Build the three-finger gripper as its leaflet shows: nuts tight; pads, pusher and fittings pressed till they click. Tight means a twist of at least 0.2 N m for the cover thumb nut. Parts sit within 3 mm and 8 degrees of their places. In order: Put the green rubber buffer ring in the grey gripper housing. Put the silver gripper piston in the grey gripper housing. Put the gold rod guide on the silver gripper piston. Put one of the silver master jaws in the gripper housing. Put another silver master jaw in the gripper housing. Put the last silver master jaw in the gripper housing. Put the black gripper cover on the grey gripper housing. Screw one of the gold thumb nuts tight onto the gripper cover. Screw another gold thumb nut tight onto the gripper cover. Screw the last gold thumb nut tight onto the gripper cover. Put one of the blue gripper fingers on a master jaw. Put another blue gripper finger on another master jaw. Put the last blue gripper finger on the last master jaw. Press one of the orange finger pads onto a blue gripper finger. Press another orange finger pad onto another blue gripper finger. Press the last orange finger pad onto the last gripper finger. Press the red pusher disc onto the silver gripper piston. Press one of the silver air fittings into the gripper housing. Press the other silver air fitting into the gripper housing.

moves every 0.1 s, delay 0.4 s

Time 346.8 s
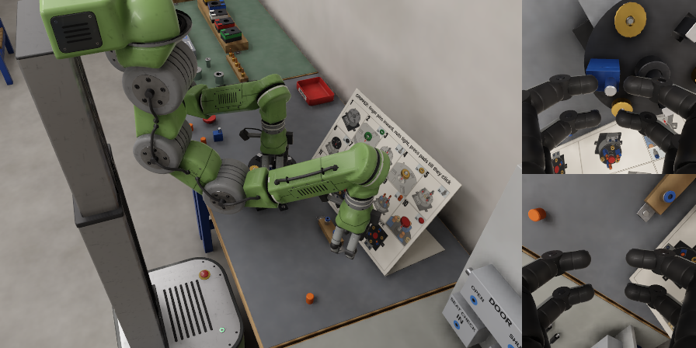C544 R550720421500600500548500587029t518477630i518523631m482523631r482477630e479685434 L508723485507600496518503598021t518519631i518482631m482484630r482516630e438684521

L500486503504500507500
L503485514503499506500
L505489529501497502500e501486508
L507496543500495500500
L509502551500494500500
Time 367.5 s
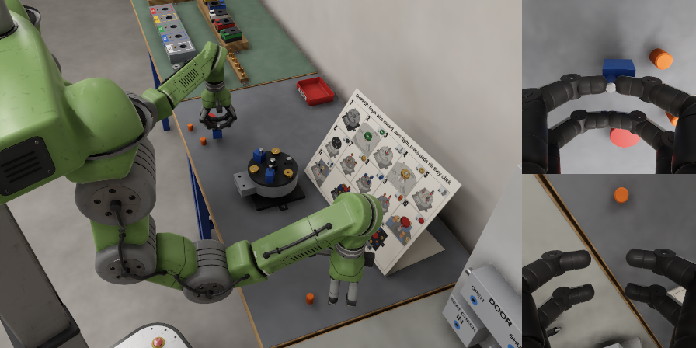C544 R542726394500600500514500599029t518477630i518523631m482523631r482478630e471691381 L462739556500600500401500485005t519511630i518491630m482495629r482505629e414681495

L525486471500540501500
L525485470500540500500
L524485469499540500500
L523485469499541500500
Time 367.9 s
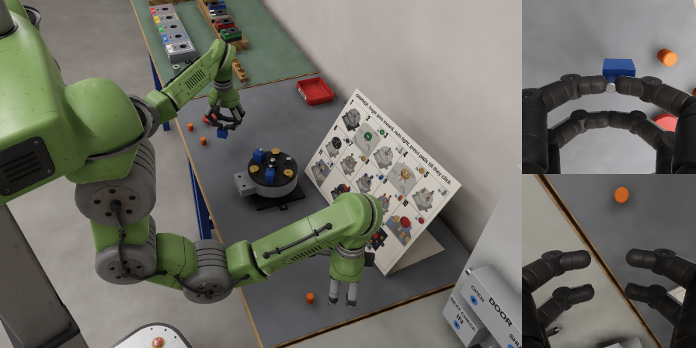C544 R542726394500600500514500599029t518477630i518523631m482523631r482478630e471691381 L471732546501600501406500533005t519511630i518491630m482495629r482505629e417680490

Re501501500 L523486469499541500500e512486489
L523486470500540500500
L524486470500540500500
L525486470500540500500
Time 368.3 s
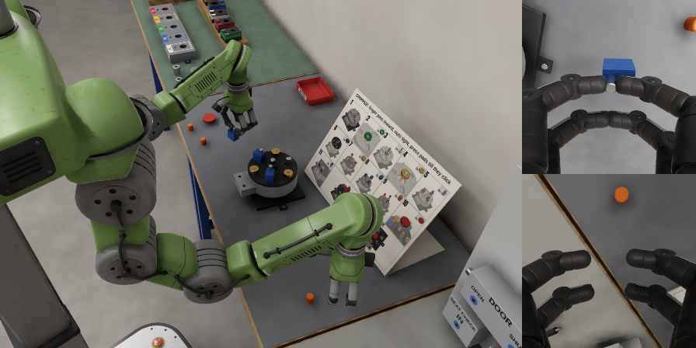C544 R543726394500600500514500599029t518477630i518523631m482523631r482478630e471691381 L482726534500600501439500579005t519511630i518491630m482495629r482505629e422677486

L525486470500540500500
L524488471500540500500
L524488472499541499500
L524489473499540500500
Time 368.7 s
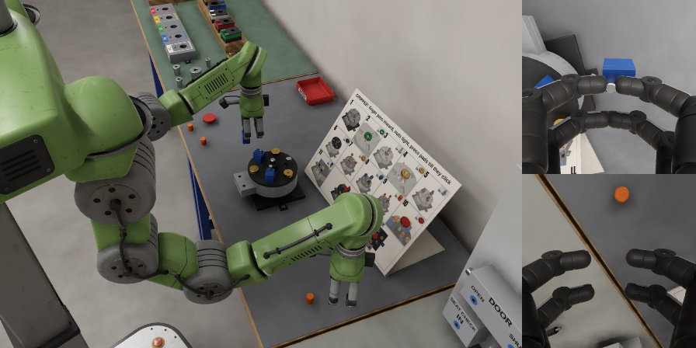C544 R543726394500600500514500599029t518477630i518523631m482523631r482478630e472691381 L492721521500600500493500600005t519511630i518491630m482495629r482505629e427672481

L524489473500540500500
L523489474500537499500
L520490477500532499500
L516491482500525499500
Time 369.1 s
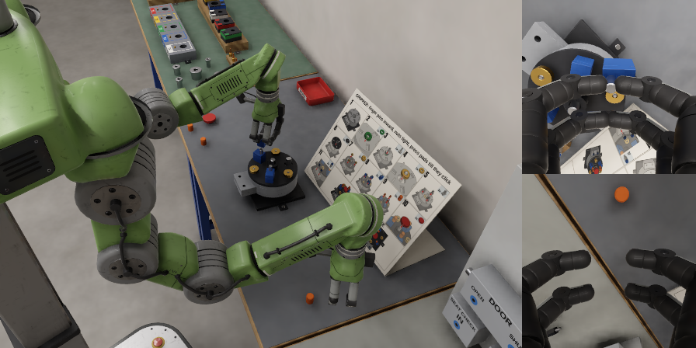C544 R543726394500600500514500599029t518477630i518523631m482523631r482478630e472691381 L502716511500600500543500590005t519511630i518491630m482495629r482505629e434666477

L511493488500518499500
L506496493500511499500
L501498497500505500500
Lt500487492i500521486
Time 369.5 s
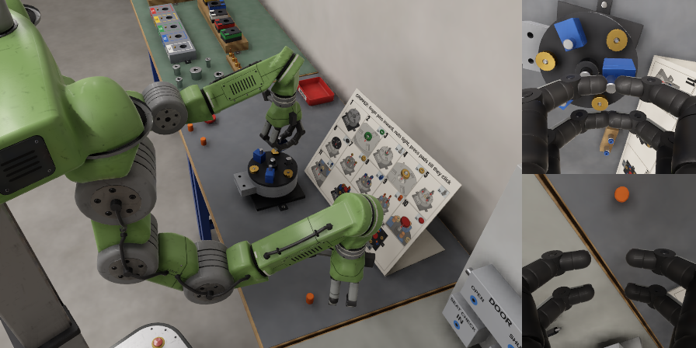C544 R543726394500600500514500599029t518477630i518523631m482523631r482478630e472691381 L513712499500600500587500550005t519511630i518491630m482495629r482505629e441660473

hold
hold
hold
hold
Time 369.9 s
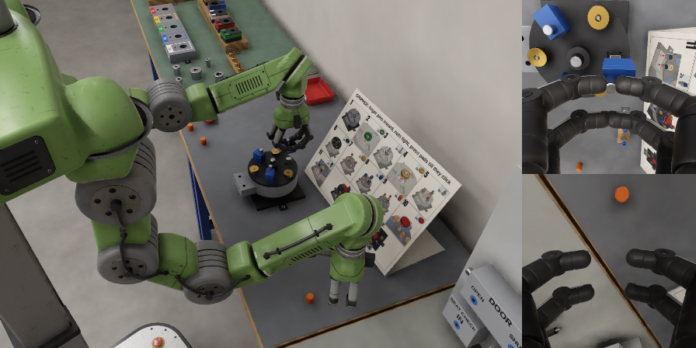C544 R543726394500600500514500599029t518477630i518523631m482523631r482478630e471691381 L517711495500600500594500533005t519511630i518491630m482495629r482505629e444657472

hold
L497499500
hold
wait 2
L499500501498500500500
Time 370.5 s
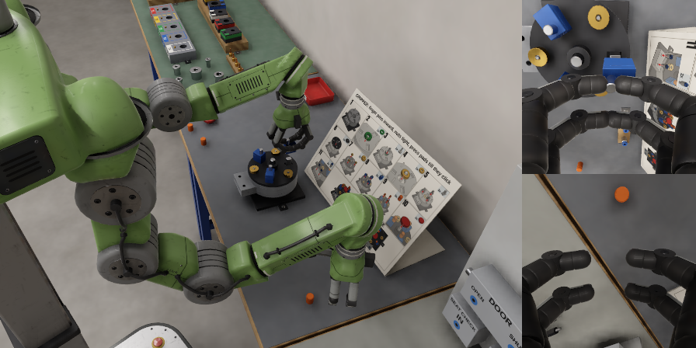C544 R543726394500600500514500599029t518477630i518523631m482523631r482478630e471691381 L517710495500600500594500533004t519511630i518491631m482495629r482505629e444657472

L499503501496500500500
L497508502495500499500
L496514502495500499500
L496515502
L498512500
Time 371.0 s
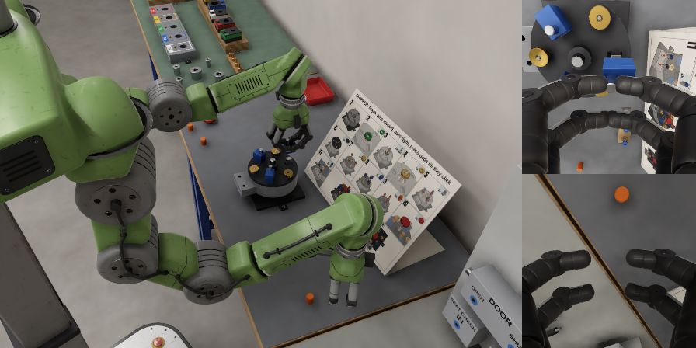C544 R543726394500600500514500599029t518477630i518523631m482523631r482478630e471691381 L517711495500600499594501533004t519511630i518491631m482495629r482505629e444657472

L498509499
L498507499
L498504500
L498501500
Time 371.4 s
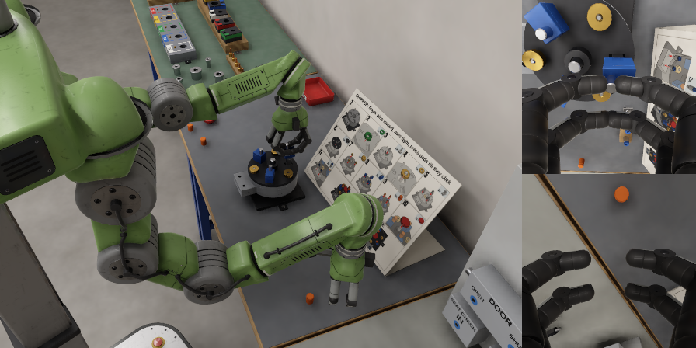C544 R543726394500600500514500599029t518477630i518523631m482523631r482478630e471691381 L516716496500600493594502533004t519511630i518491631m482495629r482505629e443659474

hold
hold
L498502500
L498506500
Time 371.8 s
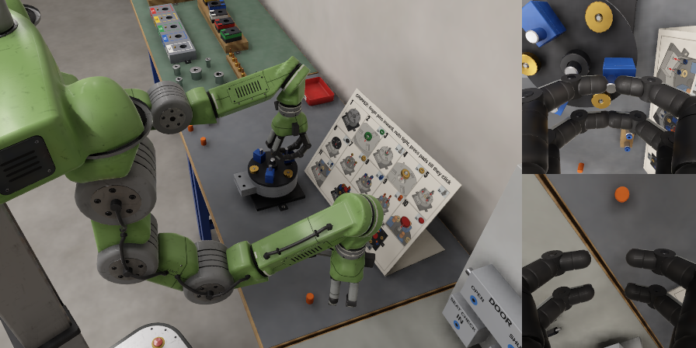C544 R543726394500600500514500599029t518477630i518523631m482523631r482478630e471691381 L516719495500600493594502533004t519511630i518491631m482495629r482505629e443660474

L498507500
L498506501
hold
hold
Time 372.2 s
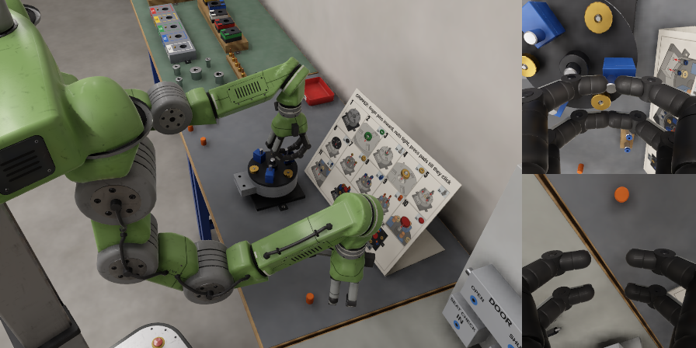C544 R543726394500600500514500599029t518477630i518523631m482523631r482478630e471691381 L516720496500600493594502533004t519511631i518491631m482495629r482505629e443661474

hold
L498500500t500490494i500516489m500513492r500487492
Lt500496498i500506497m500505498r500495498
Lt500501500i500499500m500500501r500500501
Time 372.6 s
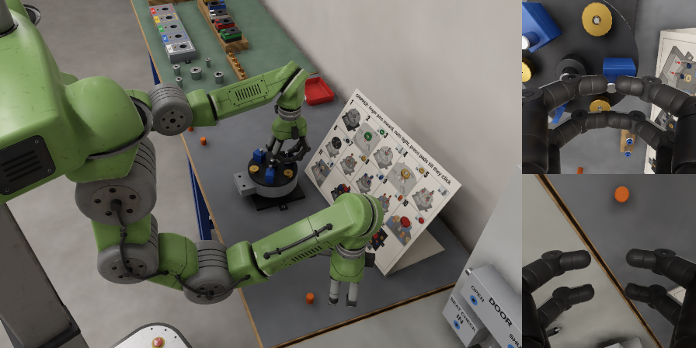C544 R543726394500600500514500599029t518477630i518523631m482523631r482478630e471691381 L516722496500600493594502533004t519511631i518492631m482495629r482504629e443662474

Lt500501500m500499500r500501500
Lt500502500i500498500m500499499r500501499
Lt500502500i500498500m500498499r500502499
Lt500506499i500494499m500493499r500506499
Lt500508499i500492499m500490500r500510500
Lt500504500m500491501
Lt499500500i500496500
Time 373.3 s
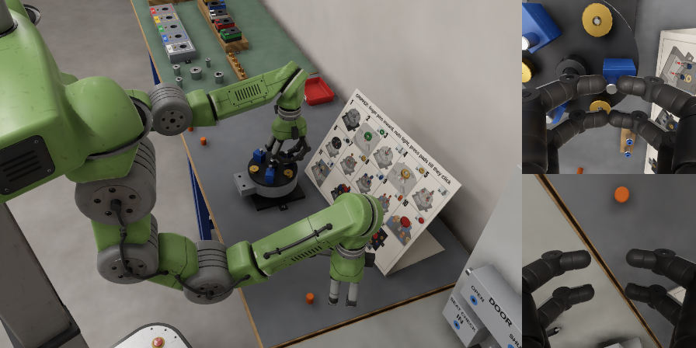C544 R543726394500600500514500599029t518477630i518523631m482523631r482478630e472691381 L516722496500600493594502533008t519514631i518490631m482493630r482507630e443662474

Lt500498500r500503501
hold
L498498500
L498491499503500500500r500501500
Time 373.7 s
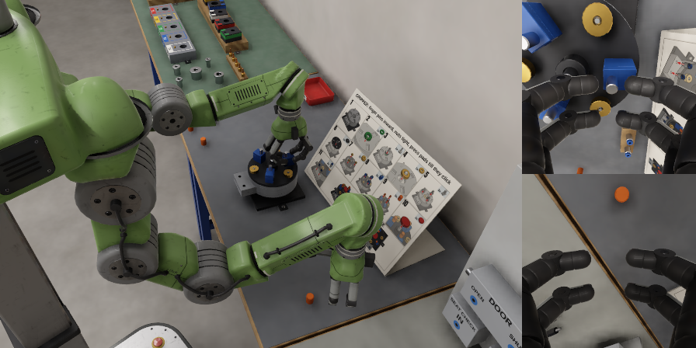C544 R543726394500600500514500599029t518477630i518523631m482523631r482478630e471691381 L516722496500600493594502533022t519520631i518482630m482484630r482516630e443662474

L496485501507500500500
L489482510506501500500
L479484521
L469488532500501500500
L463494537500502500500
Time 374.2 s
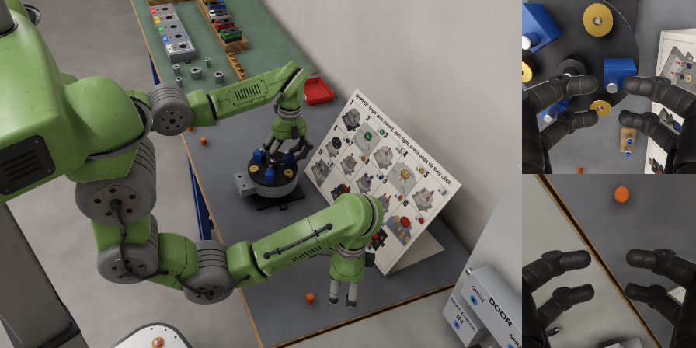C544 R543726394500600500514500599029t518477630i518523631m482523631r482478630e472691381 L516721496500600495594502533021t519518630i518482630m482483630r482518631e443662473

L461500538500502501500
L460504536500502501500
L459509534
L458513532500501501500
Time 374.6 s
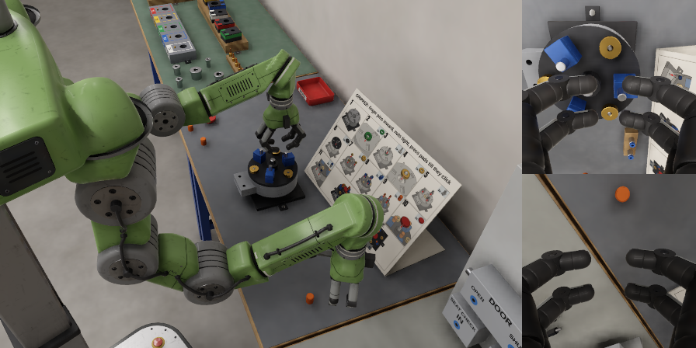C544 R543726394500600500514500599029t518477630i518523631m482523631r482478630e471691381 L509715503501600500595499532021t519518630i518482630m482482630r482518630e437663475

L456517531500502501500
L455520529
L456525527500501500500
L457528525500501500500
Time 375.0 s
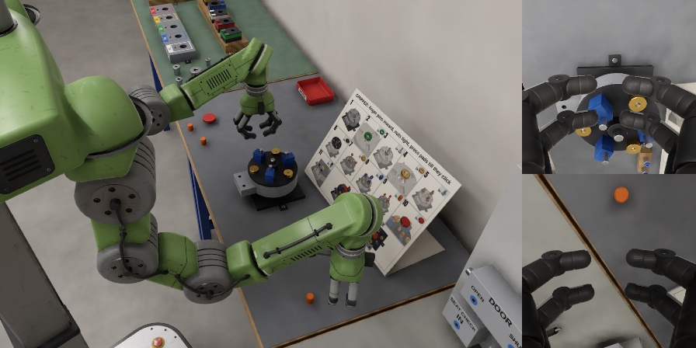C544 R543726394500600500514500599029t518477630i518523631m482523631r482478630e472691381 L493716518501600500596499530021t519518630i518482630m482482630r482518630e427667479

L457529522500502501500
L458528518
L462524515501501500500
L468520513501501500500
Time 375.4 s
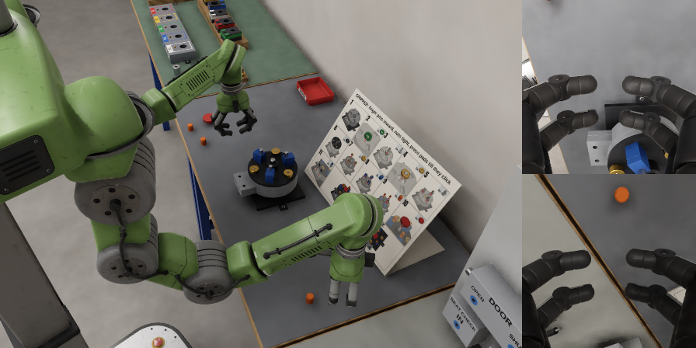C544 R543726394500600500514500599029t518477630i518523631m482523631r482478630e472691381 L477723529501600500596500528021t519518630i518482630m482482630r482518630e416673481

L476514511
L484510508
L492504504
hold
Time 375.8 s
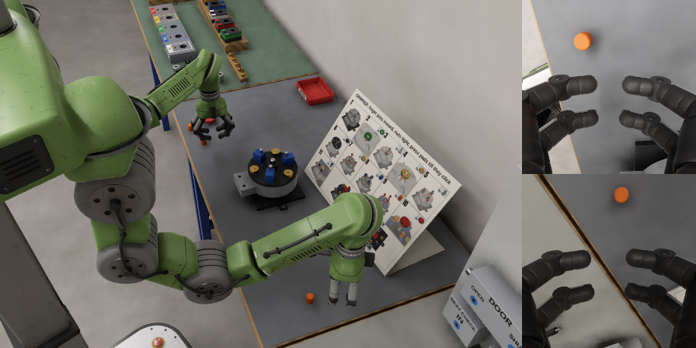C544 R542726394500600500514500599029t518477630i518523631m482523631r482478630e472691381 L458737538500600499597500526021t519518630i518482630m482482630r482518630e406679481

hold
hold
hold
hold
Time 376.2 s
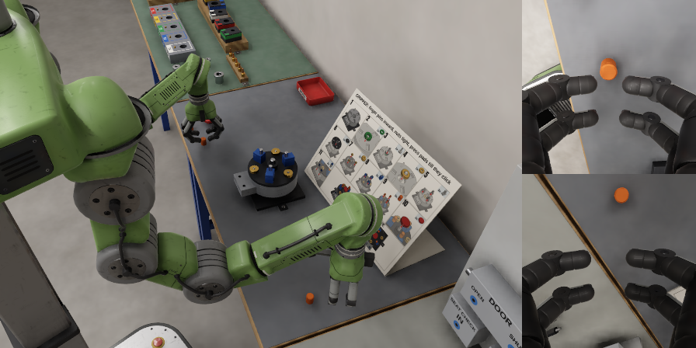C544 R542726394500600500514500599029t518477630i518523631m482523631r482478630e472691381 L451741542500600500597500525021t519518630i518482630m482482630r482518630e403681481

L500500500
hold
hold
hold
L498504498t500503500i500497500m500496500r500503500
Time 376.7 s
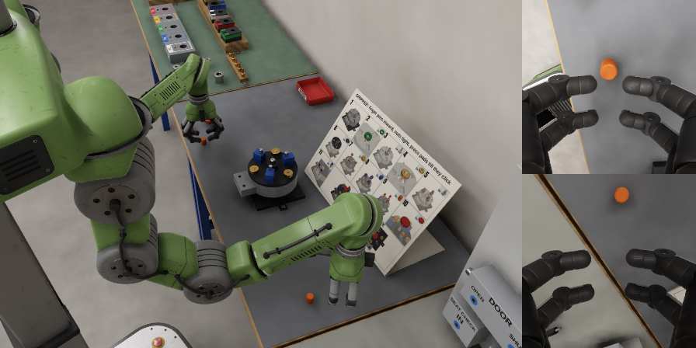C544 R542726394500600500514500599029t518477630i518523631m482523631r482478630e472691381 L451741542500600500597500525021t519518630i518482630m482482630r482518630e403681481

L497509498t500504500i500496500m500495500r500504500
L497514498i500496500r500504500
L498515499
L499513500
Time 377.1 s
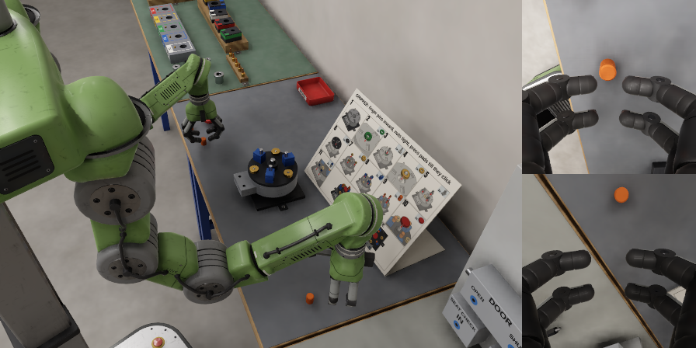C544 R542726394500600500514500599029t518477630i518523631m482523631r482478630e472691381 L451741542500600500597500525021t519518630i518482630m482482630r482518630e403681481

L499509500
L499504500
L499501499
hold
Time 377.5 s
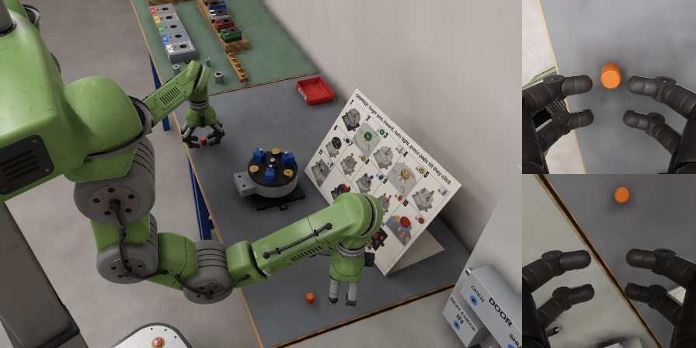C544 R542726394500600500514500599029t518477630i518523631m482523631r482478630e472691381 L450746541500600500597500525028t519522630i518478630m482478630r482522631e403683481

hold
L499500500500501500500
L499501501
L499501501
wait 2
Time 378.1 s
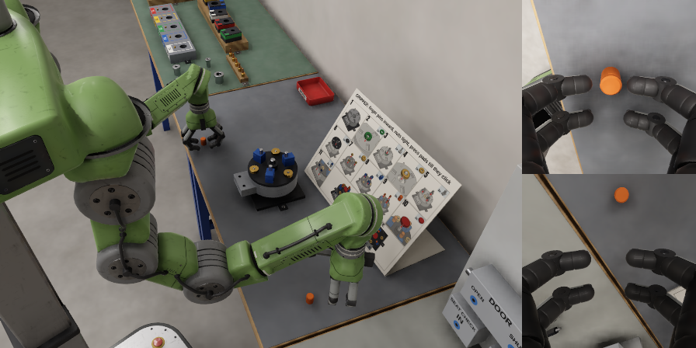C544 R542726394500600500514500599029t518477630i518523631m482523631r482478630e472691381 L450749541500600500597500525029t519522630i518478631m482478630r482522631e403683481

Lt500496500i500503500m500502500r500497500
Lt500494500i500505500m500505500r500495500
hold
Li500505500m500504500r500495500
Lt500498500i500505500m500504500r500495500
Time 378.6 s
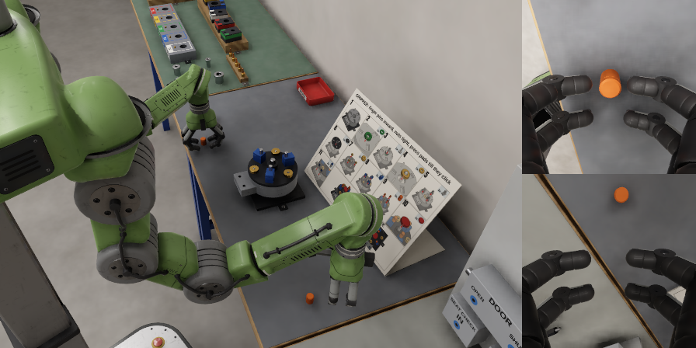C544 R542726394500600500514500599029t518477630i518523631m482523631r482478630e472691381 L450750542500600500597500524029t519522630i518478631m482478630r482522631e403683481

Lt500498500i500505500m500504500r500495500
Lt500497500i500505500m500504500r500495500
Lt500502500i500499500m500504500r500495500
Lm500504501r500495500
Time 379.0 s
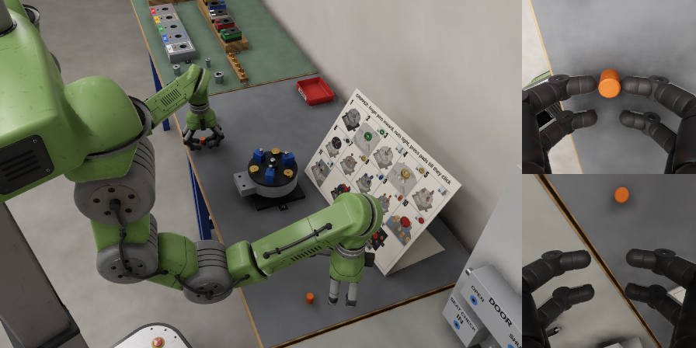C544 R542726394500600500514500599029t518477630i518523631m482523631r482478630e472691381 L450750542500600500597500524019t519517630i518482630m482482630r482518631e403683481

Li500499499m500504500r500495500
Lm500505500r500495500
Lm500505500r500495500
Lm500505500
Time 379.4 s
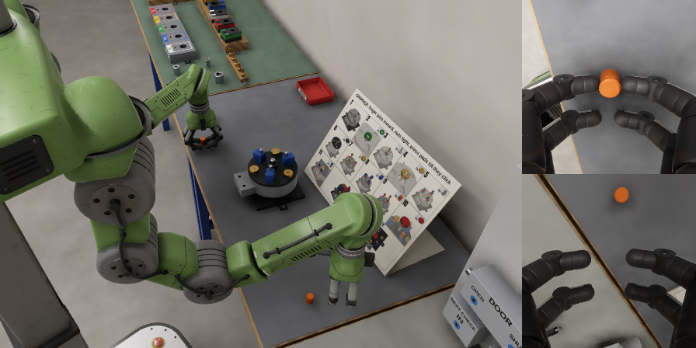C544 R542726394500600500514500599029t518477630i518523631m482523631r482478630e472691381 L450749542500600500597500524015t519516631i518485631m482486630r482512631e403683481

Lt500498500m500502500r500499500
Lt500495499i500504499m500503498r500496498
Lt500495500i500503500m500504499r500498499
L499499499t500498500i500501500m500501499r500499499
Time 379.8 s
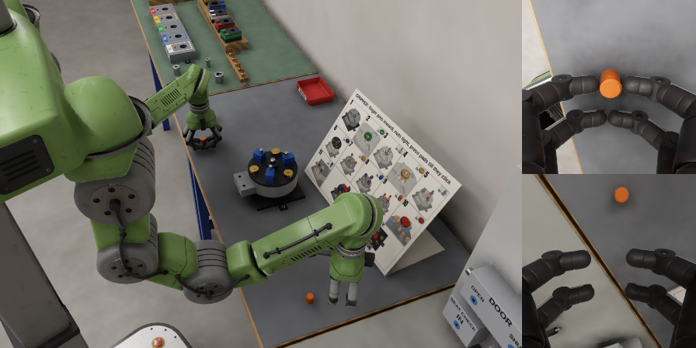C544 R542726394500600500514500599029t518477630i518523631m482523631r482478630e472691381 L450750542500600500597500524018t519518631i518484630m482491631r482506631e403683481

L499494499t500497499i500503499m500504498r500496498
L501488498t500495497i500507496m500507496r500493496
L506480495t500494496i500509494m500509494r500490494
L511474491t500495497i500509495m500509495
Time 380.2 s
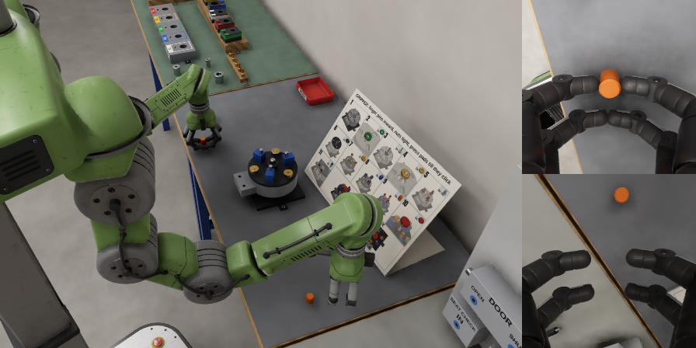C544 R542726394500600500514500599029t518477630i518523631m482523631r482478630e472691381 L450750542500600500597500524015t519515631i518485631m482493631r482506631e403683481

L521467487500501500500t500494498i500509496m500509495
L529464484
L535463481499501500500
L536464479499502500500t500494497
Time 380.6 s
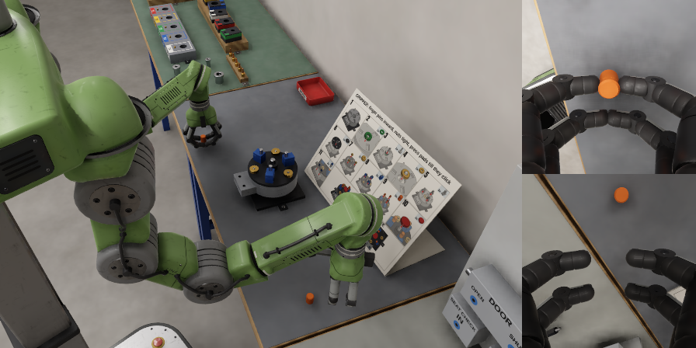C544 R542726394500600500514500599029t518477630i518523631m482523631r482478630e472691381 L451745541500600500597500524013t519514630i518485630m482494630r482505631e403682480

L536466476
L536468472500502500500
L536471468
L534475464500502499500
